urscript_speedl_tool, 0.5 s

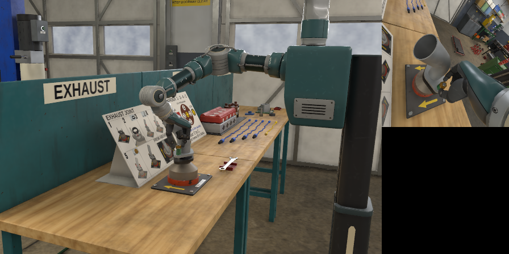R -41 324 1262, 1 100 10, 86 -6 51, 12, tips 15 28 124, 15 66 125, 7 42 71, -10 40 63, -21 39 57. Base. Camera 491, 0 20 98, 100 -2 0

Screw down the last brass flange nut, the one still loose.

speedl(in_tool([0.001, 0.000, 0.001, 0.00, 0.00, 0.00]), a=5)
rq_move(238)
set_thumb([-0.002, 0.008, 0.000])
set_index([0.000, -0.008, 0.000])
set_middle([0.000, 0.000, 0.000])
set_ring([0.000, 0.000, 0.003])
set_little([-0.001, -0.001, 0.004])
set_base([0.000, 0.000, 0.000])
